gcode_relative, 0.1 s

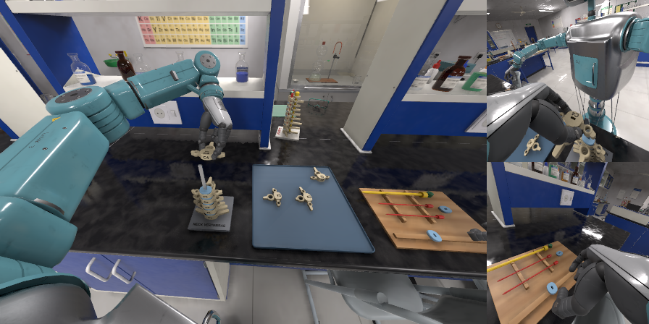R 547 -421 136, 31 32 -90, 69 -73 -2, 23, tips 17 21 106, 17 74 108, 6 44 75. L 411 254 277, -48 14 -87, 28 96 0, 19, tips 15 -23 125, 16 -70 125, 6 -45 63. Base. Head 23 40. Camera 128 34 527, 71 30 -64, 40 -92 0

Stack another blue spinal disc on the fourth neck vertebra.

T1 G91 G1 X4.4 Y-1.0 Z-18.1 A-0.5 B0.0 C-8.0 S23.4
T2 G91 G1 X0.0 Y0.0 Z0.0 A0.0 B0.0 C0.0 S4.1
